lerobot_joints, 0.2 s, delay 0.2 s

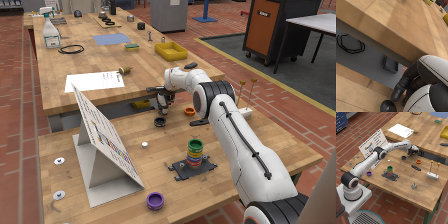R joints 6 72 40 -9 36 -11, 936 -69 8, 0 0 -100, 100 -9 0, 6, tips 24 48 154, 25 87 157, 9 62 106, -14 57 94, -31 56 85. Torso joints 505. Base. Camera -100 295 725, 78 -30 -55, -34 -94 3
{"j1.pos": 6.0, "j2.pos": 72.0, "j3.pos": 39.8, "j4.pos": -8.7, "j5.pos": 36.3, "j6.pos": -10.6, "grip.pos": 4, "thumb_x.pos": 24.3, "thumb_y.pos": 47.5, "thumb_z.pos": 154.5, "index_x.pos": 24.9, "index_y.pos": 86.8, "index_z.pos": 156.9, "middle_x.pos": 9.3, "middle_y.pos": 61.9, "middle_z.pos": 105.9, "ring_x.pos": -14.2, "ring_y.pos": 56.8, "ring_z.pos": 93.8, "little_x.pos": -30.5, "little_y.pos": 55.6, "little_z.pos": 84.8, "t1.pos": 505.0, "forward.pos": 0.0, "left.pos": 0.0, "turn_left.pos": 0.0}

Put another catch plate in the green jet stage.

{"j1.pos": 6.0, "j2.pos": 72.3, "j3.pos": 39.9, "j4.pos": -8.6, "j5.pos": 35.8, "j6.pos": -10.4, "grip.pos": 4, "thumb_x.pos": 24.3, "thumb_y.pos": 47.6, "thumb_z.pos": 154.5, "index_x.pos": 24.9, "index_y.pos": 86.3, "index_z.pos": 156.8, "middle_x.pos": 9.2, "middle_y.pos": 61.9, "middle_z.pos": 106.0, "ring_x.pos": -14.4, "ring_y.pos": 56.9, "ring_z.pos": 94.1, "little_x.pos": -30.2, "little_y.pos": 55.6, "little_z.pos": 85.1, "t1.pos": 505.0, "forward.pos": 0.0, "left.pos": 0.0, "turn_left.pos": 0.0}
